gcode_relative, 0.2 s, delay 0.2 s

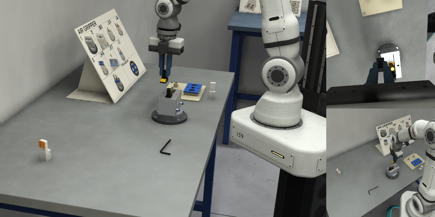R 240 -354 151, 1 -1 -100, -58 82 -1, 11. Base. Camera 1235 954 681, -56 -74 -37, -81 59 4

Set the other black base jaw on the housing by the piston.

G91 G1 X-1.8 Y3.0 Z-11.7 A0.1 B-0.1 C0.1 S0.1
